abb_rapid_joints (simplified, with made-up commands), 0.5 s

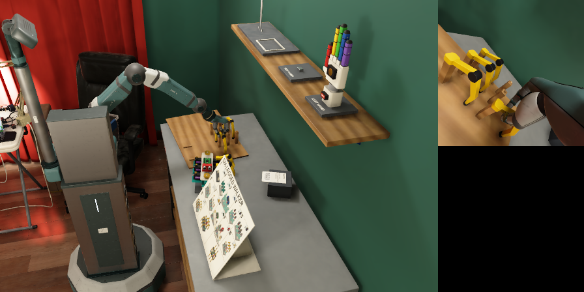R joints 84 40 91 9 -7, 142 -653 108, -6 -5 -100, 20 -98 4, 2, tips 15 35 125, 16 60 125, 6 44 73. Torso joints 602. Base. Camera -1552 -341 1258, 80 -14 -58, -17 -99 0
MoveAbsJ [83.8,40.2,91.4,9.1,-6.6], v10, fine, tool0;
g_MoveTo 1.9;
Set_thumb [15.3,35.2,124.6];
Set_index [15.7,60.5,125.2];
Set_middle [6.4,43.7,73.2];
Set_torso [601.6];
Set_base [0.0,0.0,0.0];

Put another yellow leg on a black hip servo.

MoveAbsJ [83.8,39.5,91.4,9.8,-6.6], v20, fine, tool0;
g_MoveTo 0.8;
Set_thumb [15.4,36.3,124.6];
Set_index [15.6,59.6,125.3];
Set_middle [6.4,43.6,72.4];
